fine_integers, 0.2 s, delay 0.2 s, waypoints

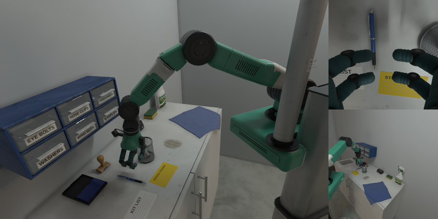R 219 592 79, 3 10 -99, 76 -65 -4, 25, tips 18 -21 131, 18 20 130, -18 20 130, -18 -20 130. Camera -397 626 598, 86 -26 -44, -33 -94 -9
21891,59226,7887,-27830,-12822,-1020,2494,1842,-2078,13092,1842,2016,13037,-1842,2046,13047,-1842,-2042,13038

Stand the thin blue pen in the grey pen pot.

21587,62249,2156,-28687,-12764,-46,2511,1842,-2070,13090,1842,2044,13050,-1842,2074,13060,-1842,-2086,13036
